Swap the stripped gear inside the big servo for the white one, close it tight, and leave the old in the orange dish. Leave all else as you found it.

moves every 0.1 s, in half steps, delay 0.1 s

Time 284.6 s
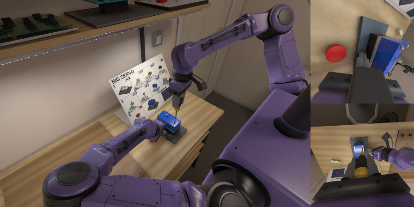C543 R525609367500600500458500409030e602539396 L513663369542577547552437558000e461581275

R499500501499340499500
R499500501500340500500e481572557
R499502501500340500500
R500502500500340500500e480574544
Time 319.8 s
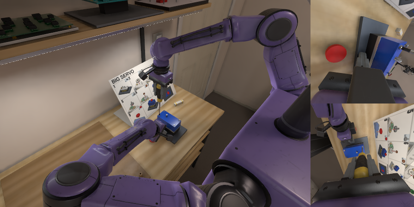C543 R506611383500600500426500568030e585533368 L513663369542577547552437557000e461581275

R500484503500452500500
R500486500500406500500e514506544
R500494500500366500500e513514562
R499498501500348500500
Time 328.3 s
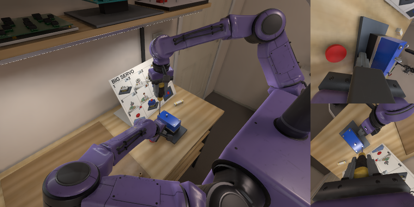C543 R506609383500600500417500445030e588538386 L513663369542577547552437557000e461581275

R499500501500340500500
R499500501499340501500
R499500501499340499500e498554557
R499500501499340499500
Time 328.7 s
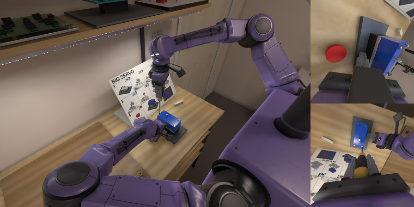C543 R506609383500600500487500401030e589545395 L513663369542577547552437557000e461581275

R499500501500340500500
R499500501500340500500e494558544
R499502501499340501500
R499502501500340500500
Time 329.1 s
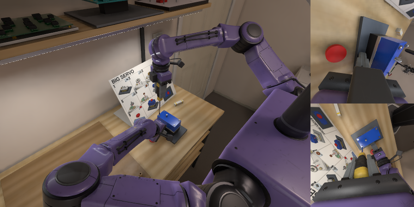C543 R506609383500600500566500425030e588554402 L513663369542577547552437558000e461581275

R499502501500340500500e491562533
R499500501500338500500
R499500501500340500500e485566524
R499500501500340500500
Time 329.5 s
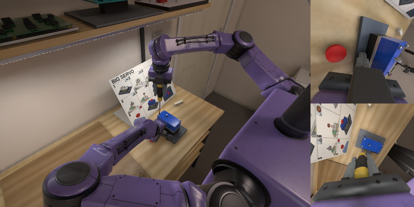C543 R506609383500600500600500501030e586563406 L513663369542577547552437557000e461581275

R500500500499340501500e483566517
R499502501500340500500
R499502501500338500500e480566509
R499502501500338500500
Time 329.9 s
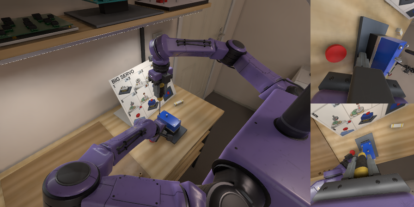C543 R506609383500600500565500576030e584573409 L513663369542577547552437557000e461581275

R499500501499340499500
R499500501499340499500
R499500501500340500500e490536499
R500502500499340501500
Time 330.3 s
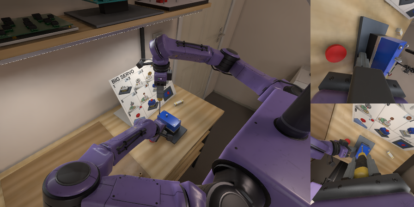C543 R506609383500600500484500599030e581581409 L513663369542577547552437557000e461581275

R500500500499348501500
R500500500500386500500
R499500501
hold
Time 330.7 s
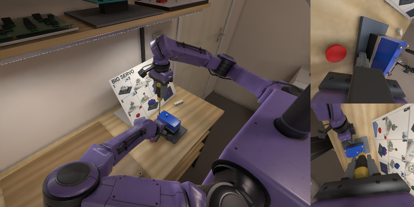C543 R506609383500600500421500562030e580586408 L513663369542577547552437557000e461581275

R499502501500490500500
hold
hold
hold
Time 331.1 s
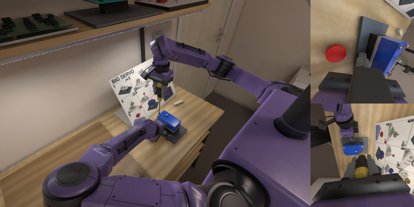C543 R506610383500600500417500555030e579587408 L513663369542577547552437557000e461581275

R499510501
R501520501500506500500
R501520501500536500500
R500514503500570500500
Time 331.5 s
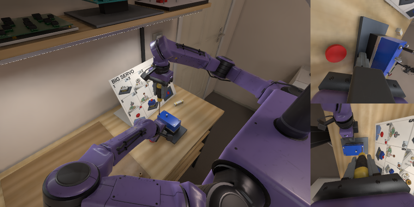C543 R506612383500600500419500559030e580588409 L513663369542577547552437557000e461581275

R499506501500600500500e511468505
R499506501499614499500
R499506501499620499500
R499506501499622499500e513454501
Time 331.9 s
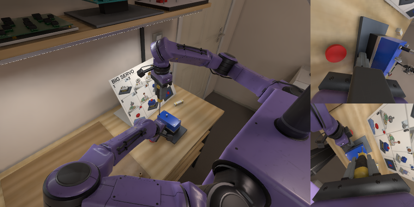C543 R506612383499600500461499592030e582582410 L513663369542577547552437557000e461581275

R499506501499624499500
R499506501499620499500
R499506501499590499500
hold
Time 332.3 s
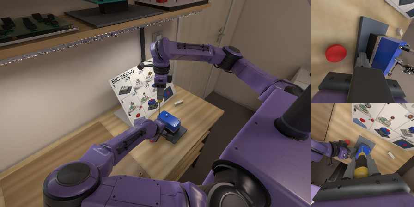C543 R506612383499600501520500598030e584575409 L513663369542577547552437557000e461581275

R499506501499526499500
hold
hold
hold
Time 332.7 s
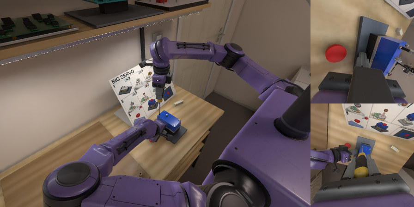C543 R506612383499600501529500596030e584573409 L513663369542577547552437557000e461581275

R499502501499494499500e494510500
R497498503499484499500
R497486503499482499500
R500476503499480499500
